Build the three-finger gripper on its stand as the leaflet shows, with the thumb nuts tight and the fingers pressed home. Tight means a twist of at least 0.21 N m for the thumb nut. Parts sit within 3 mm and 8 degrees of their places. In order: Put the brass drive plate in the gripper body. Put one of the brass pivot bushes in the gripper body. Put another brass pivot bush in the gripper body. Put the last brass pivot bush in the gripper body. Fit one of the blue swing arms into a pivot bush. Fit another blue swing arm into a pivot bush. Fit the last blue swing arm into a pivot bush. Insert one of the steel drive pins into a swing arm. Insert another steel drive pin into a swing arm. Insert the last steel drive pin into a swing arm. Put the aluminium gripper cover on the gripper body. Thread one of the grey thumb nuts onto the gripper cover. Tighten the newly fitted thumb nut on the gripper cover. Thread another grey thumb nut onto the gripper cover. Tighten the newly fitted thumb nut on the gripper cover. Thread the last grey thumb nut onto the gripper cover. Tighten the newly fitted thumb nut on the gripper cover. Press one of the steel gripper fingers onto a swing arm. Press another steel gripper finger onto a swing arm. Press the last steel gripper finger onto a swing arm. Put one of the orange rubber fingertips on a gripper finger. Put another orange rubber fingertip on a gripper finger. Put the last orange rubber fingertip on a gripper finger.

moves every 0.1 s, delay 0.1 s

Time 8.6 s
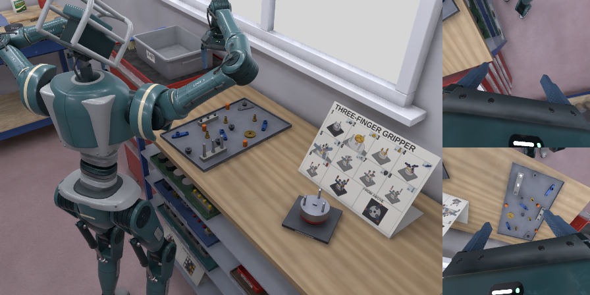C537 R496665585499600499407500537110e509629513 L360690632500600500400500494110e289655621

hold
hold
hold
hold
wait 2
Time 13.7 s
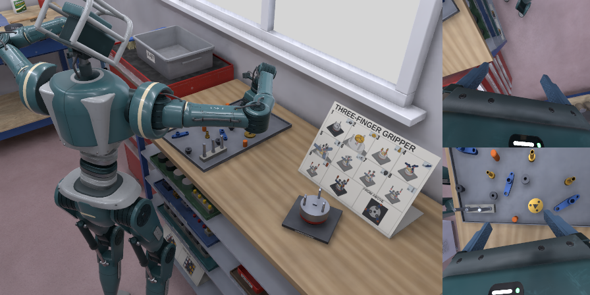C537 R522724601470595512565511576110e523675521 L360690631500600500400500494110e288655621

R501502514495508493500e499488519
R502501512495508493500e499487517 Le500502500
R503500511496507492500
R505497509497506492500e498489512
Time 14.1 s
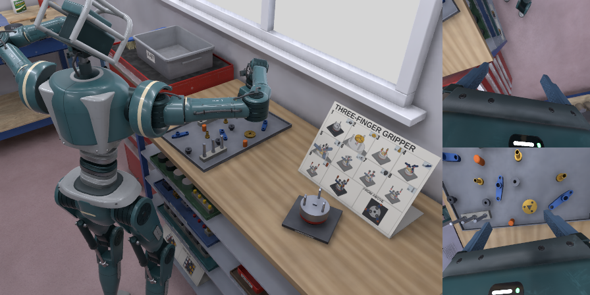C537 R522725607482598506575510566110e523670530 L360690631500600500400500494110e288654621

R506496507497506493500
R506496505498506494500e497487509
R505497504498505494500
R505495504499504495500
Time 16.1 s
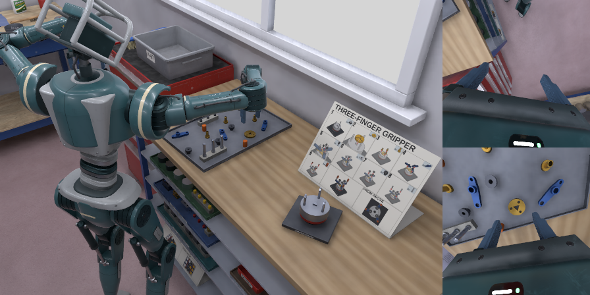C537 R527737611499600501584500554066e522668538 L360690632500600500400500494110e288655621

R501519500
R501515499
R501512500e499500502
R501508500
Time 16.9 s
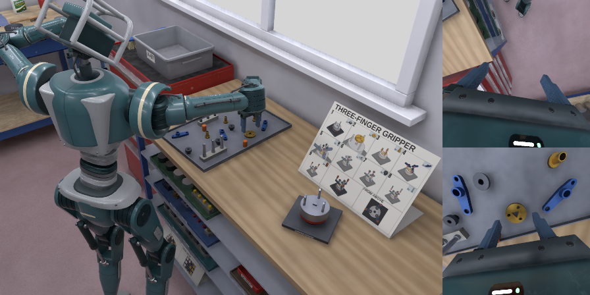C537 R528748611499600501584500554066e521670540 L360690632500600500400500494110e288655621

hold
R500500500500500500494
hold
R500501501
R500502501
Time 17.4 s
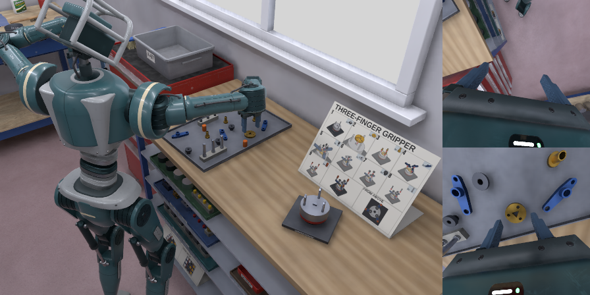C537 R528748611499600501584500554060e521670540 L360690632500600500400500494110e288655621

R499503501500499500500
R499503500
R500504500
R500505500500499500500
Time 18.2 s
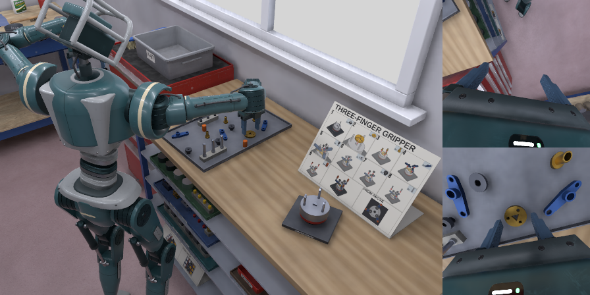C537 R527751612499600501583500555060e521672541 L360690632500600500400500494110e288655621

R500504500
R500504500500499499500
R500504500
R500503500
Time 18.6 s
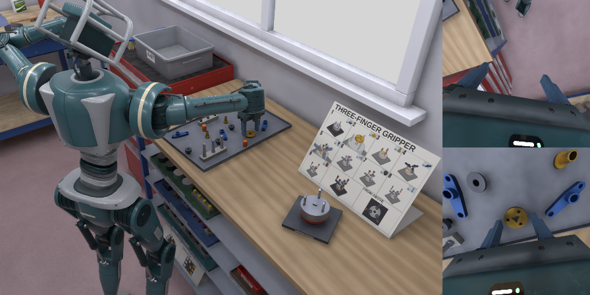C537 R527753612500600501583499556060e521672542 L360690632500600500400500494110e288655621

R500502500
hold
R500501499
R500501500
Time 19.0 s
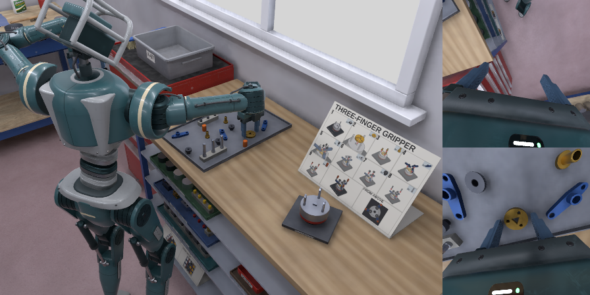C537 R527754612500600501582499557060e521673542 L360690632500600500400500494110e288655621

R499502500
hold
R500501500
R500501500
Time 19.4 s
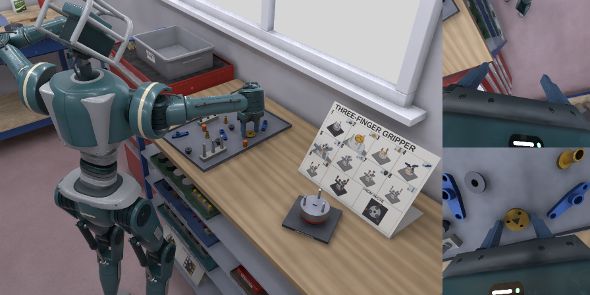C537 R527755612500600501582499557060e521673542 L360690632500600500400500494110e288655621

R500501500
R500501500
R500501500
R500501500
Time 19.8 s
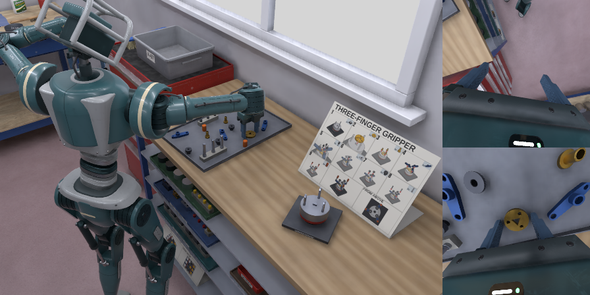C537 R527755612500600501582499557060e521673542 L360690632500600500400500494110e288655621

R500501500
R500501500
R500502500
hold
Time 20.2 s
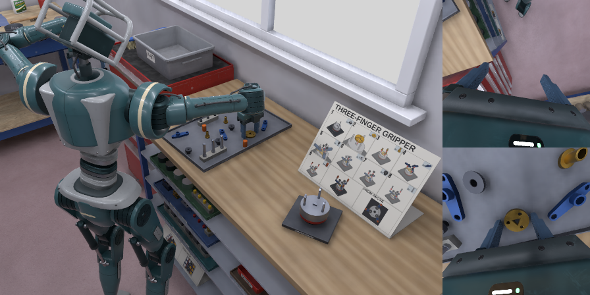C537 R527756612500600501582499557060e521673542 L360690632500600500400500494110e288655621

R500500500
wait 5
R501499500
hold
R500499500
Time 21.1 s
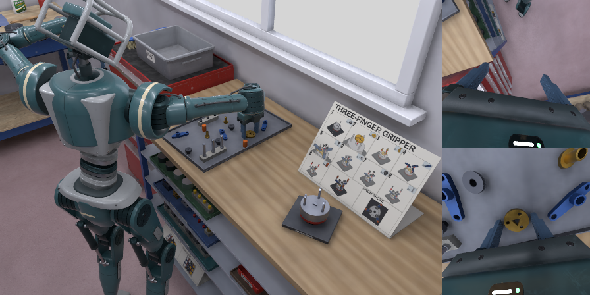C537 R527756612500600501583499557060e521674542 L360690632500600500400500494110e288655621

hold
hold
R500500500500499500476
hold
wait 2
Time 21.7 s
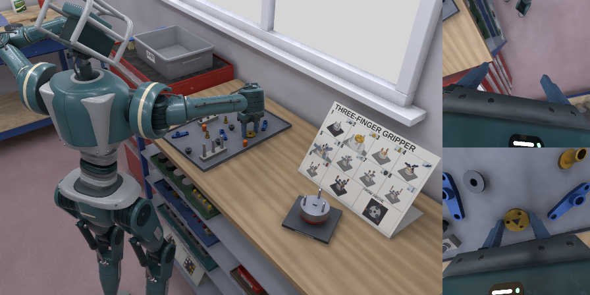C537 R527755612500600501582499557050e521673542 L360690632500600500400500494110e288655621

hold
hold
R500496500
R500492500
R499484500501501500500
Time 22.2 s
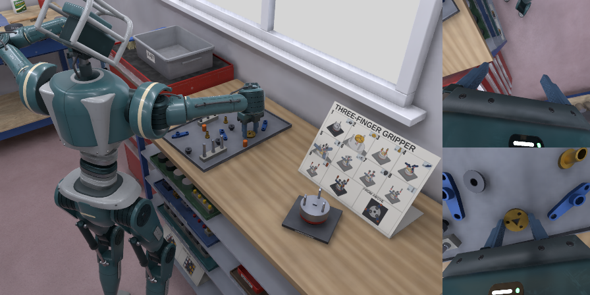C537 R527755612500600501582499557049e521673542 L360690632500600500400500494110e288655621

R499477499
R501468496
R504463492499501501500
R507464481
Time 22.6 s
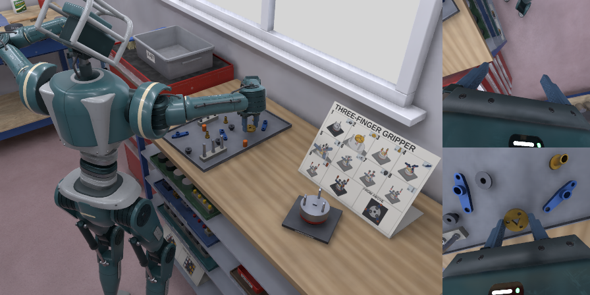C537 R527747611500600502582499557049e522670538 L360690632500600500400500494110e288655621

R510469470
R513477462500501500500
R515484457
R515488455500501500500
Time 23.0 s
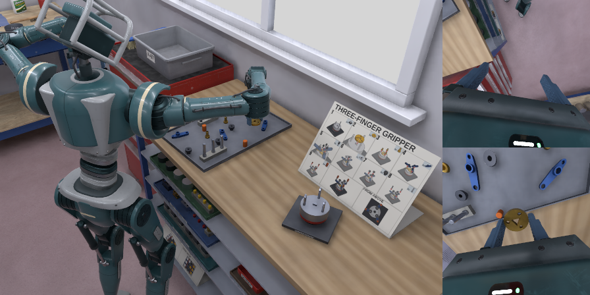C537 R531731599500600502583499555049e523667524 L360690631500600500400500494110e288655621

R515491455
R516493455
R517494455499501500500
R517494456
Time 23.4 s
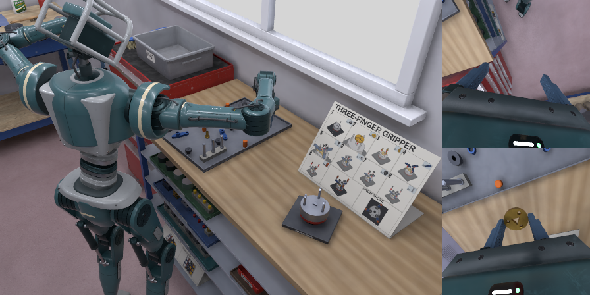C537 R538727578500600502584499555049e521670505 L360690631500600500400500494110e288655621

R516493456500501500500
R516492456500501500500
R516492456e486512471
R516494456499501501500
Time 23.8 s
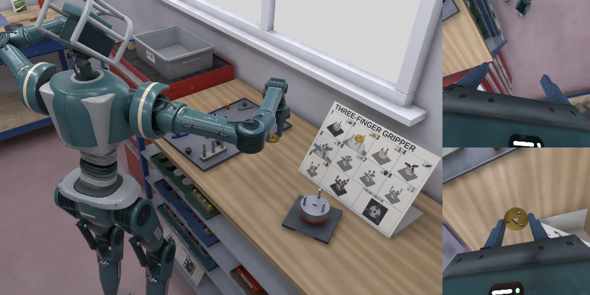C537 R545724559500600502585499553049e515673489 L360690632500600500400500494110e288655621

R516496455
R517496455500501500500e485510478
R518496455
R518497456500501500500
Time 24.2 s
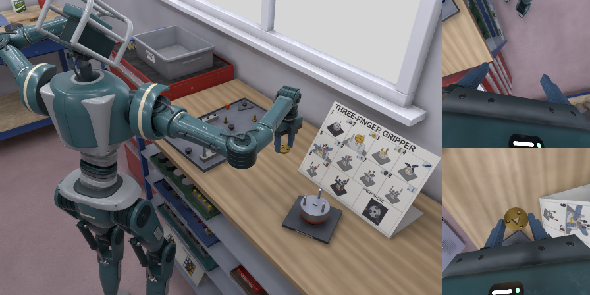C537 R552722538499600502585500552049e509678478 L360690632500600500400500494110e289655621

R517499455499502500500
R516499455e488506487
R516499455
R516501455e490495489
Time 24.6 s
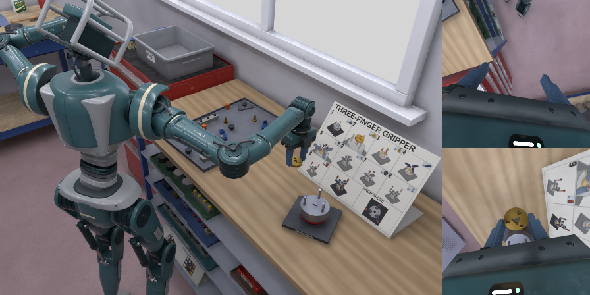C537 R560721518499600502586500551049e503681471 L360690632500600500400500494110e289655621

R517502456500501500500
R516502459
R515501462499501499500
R513501469499501499500
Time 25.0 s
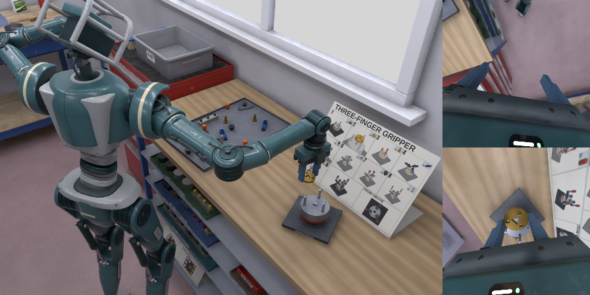C537 R567722499499600503587500550049e500679467 L360690631500600500400500494110e288655621

R510501478
R507501486
R504500491
hold
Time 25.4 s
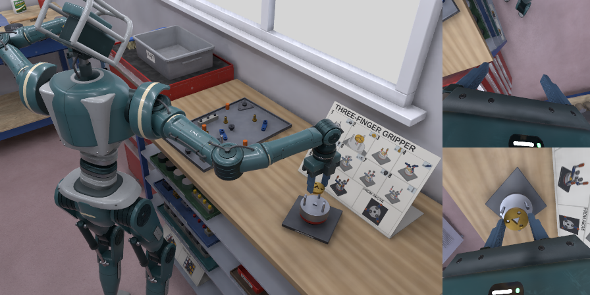C537 R571722488499600502587500549049e500678467 L360690631500600500400500494110e288655621

R500500499
hold
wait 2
R500500500
R500502500
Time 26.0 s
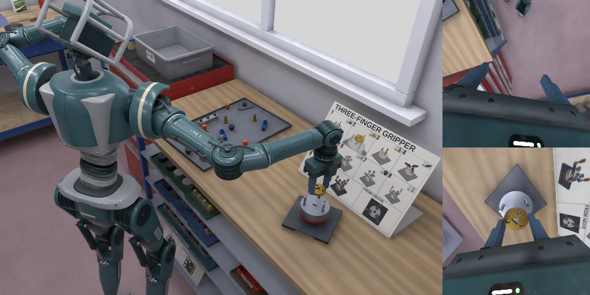C537 R572722487499600502587500549049e500678467 L360690632500600500400500494110e288655621

R500504500
R500504499
R499505499
R499505499
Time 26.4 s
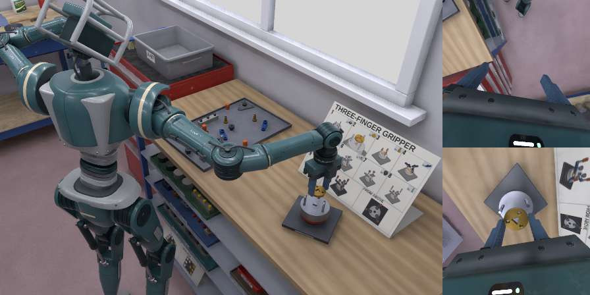C537 R572724487499600502587500549049e500678467 L360690632500600500400500494110e288655621

R500505500
R500505500
R500505500
R500505499e500505501
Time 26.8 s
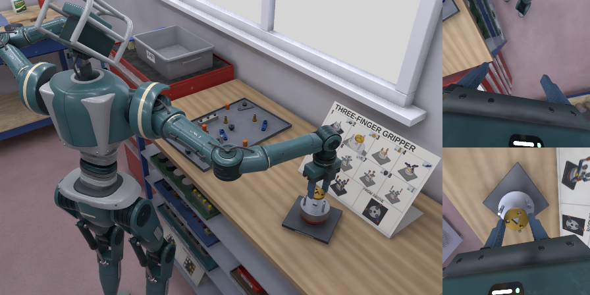C537 R572727486499600502587500549049e499678467 L360690632500600500400500494110e288655621

R500505499
R500505500
R500505500
R500505500
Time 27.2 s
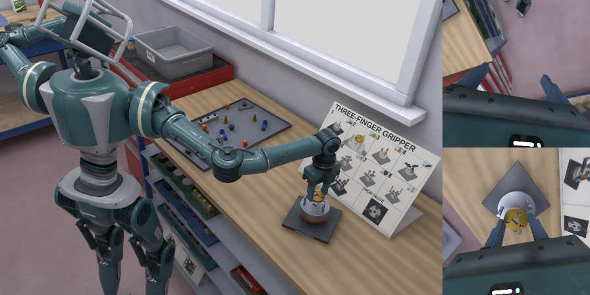C537 R572729486499600502587500549049e499680467 L360690631500600500400500494110e288654621

R500505500
R500505500
R500505500
R500505501
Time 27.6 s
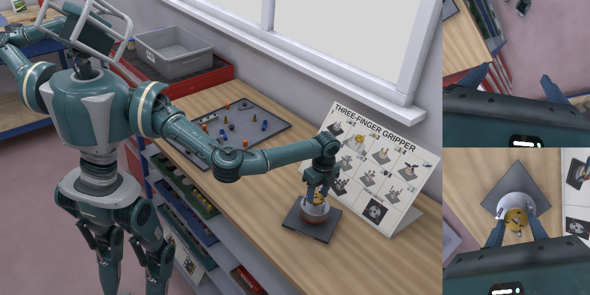C537 R572732486499600502587500549049e499680467 L360690631500600500400500494110e288654621

R500505501
R500505500
R500505500
R500505500
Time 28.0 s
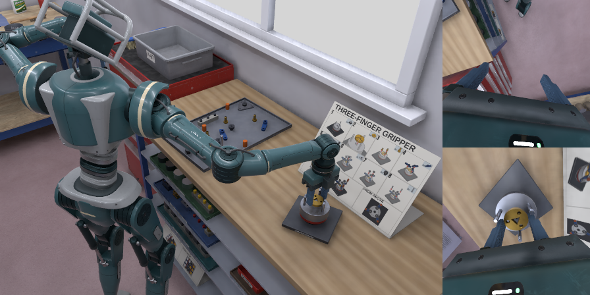C537 R572734486499600502587500549049e499680467 L360690632500600500400500494110e288654621

R500504500
R500503500
R500502500
hold
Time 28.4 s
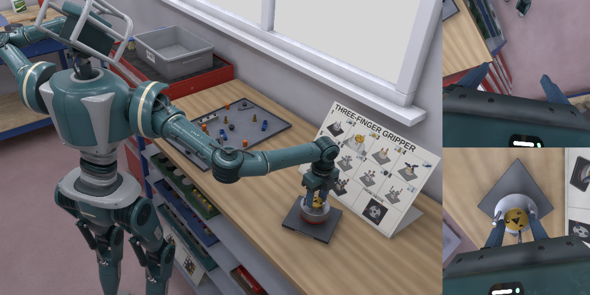C537 R572736486499600502587500549049e499681467 L360690631500600500400500494110e288654621

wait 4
R499500500
R499501500
R500502500
R500502500
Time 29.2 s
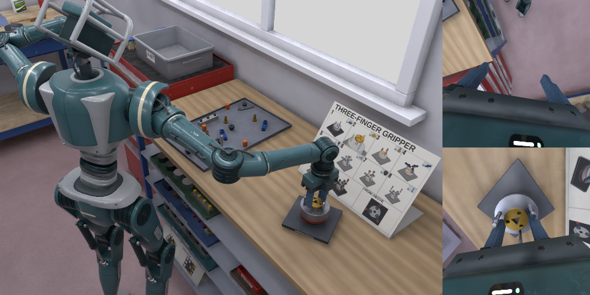C537 R572737486499600502587500549049e499681467 L360690631500600500400500494110e288654621

R500502500
R500503499
R500503499
R500502499
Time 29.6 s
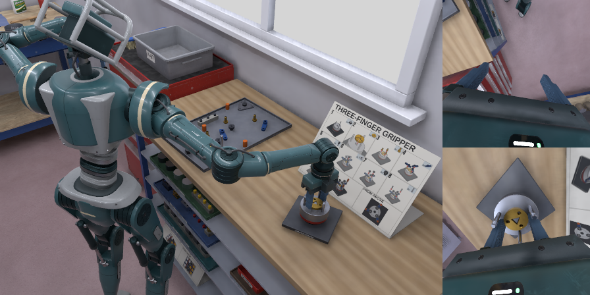C537 R572738486499600502587500549049e499681467 L360690632500600500400500494110e288654621

R500502499
R500503499
R500504499
R500500500
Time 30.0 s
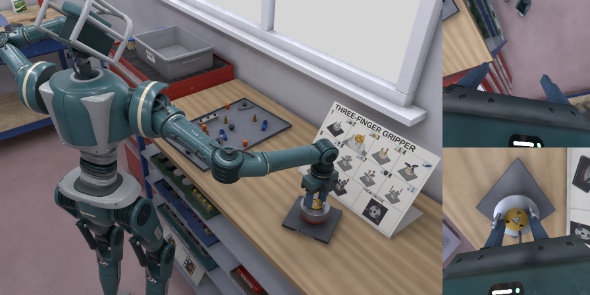C537 R572738486500600502587499549049e499681467 L360690632500600500400500494110e288654621

R500500499
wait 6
R500501499
hold
R500502499
hold
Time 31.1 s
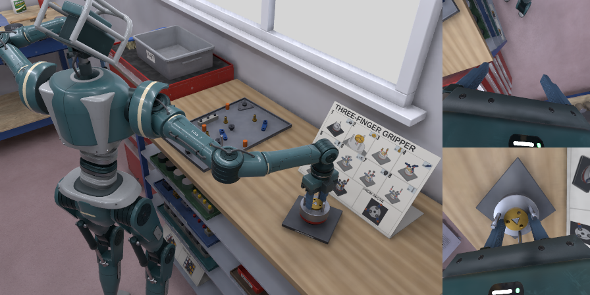C537 R572738486500600502587499549049e499681467 L360690632500600500400500494110e288654621

R500503499
hold
R500504499
hold
R501500500
R500500499
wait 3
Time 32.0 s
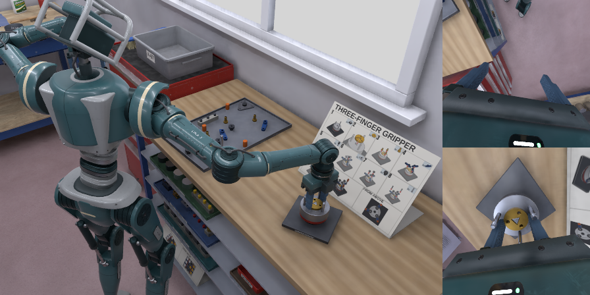C537 R572738486499600502587500549049e499681467 L360690632500600500400500494110e288654621

hold
R500501499500500500515
R500501499499500500507
hold
R500499501500500500500
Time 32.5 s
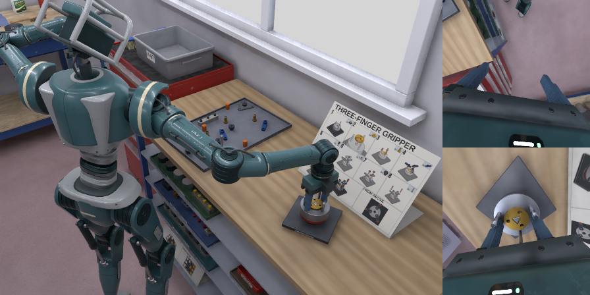C537 R572739486499600501587500549056e499681467 L360690631500600500400500494110e288654621

hold
hold
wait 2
R500497500e500506500 Le501505500
R500493500
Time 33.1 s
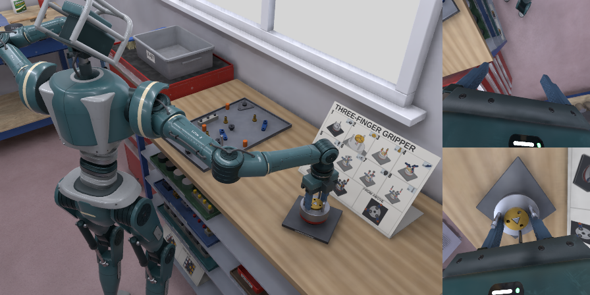C537 R572738486499600501587500549056e499681467 L360690632500600500400500494110e288654621

R500486500
R500479501
R499471502
R497466505
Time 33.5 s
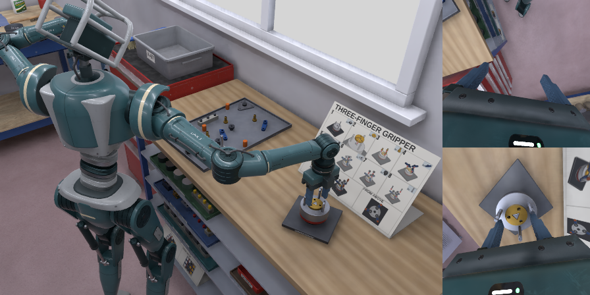C537 R572732486500600502587500549056e499681467 L360690631500600500400500494110e289655621

R492470517e500497500
R487478530
R483488538e500493499
R480497542
